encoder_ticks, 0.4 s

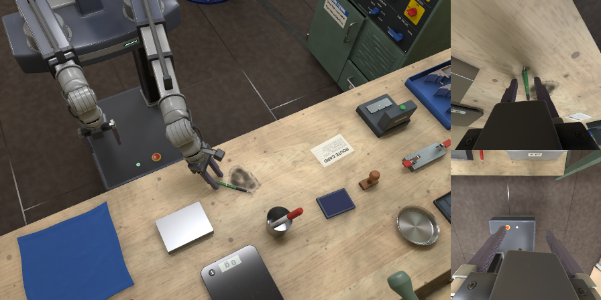R joints -4 2 6 0 -90 9, 458 -139 1, 0 0 -100, -9 -100 0, 80. L joints -10 112 118 -21 -76 -121, 742 129 24, 30 30 -90, -72 70 0, 33. Torso joints 650. Camera 1190 -97 1072, -44 24 -86, 45 89 2
1999,2,6,2048,1026,2156,80,1931,112,118,1807,1182,668,33,650

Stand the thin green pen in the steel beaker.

1999,2,6,2048,1026,2156,80,1946,117,124,1858,1155,641,0,650
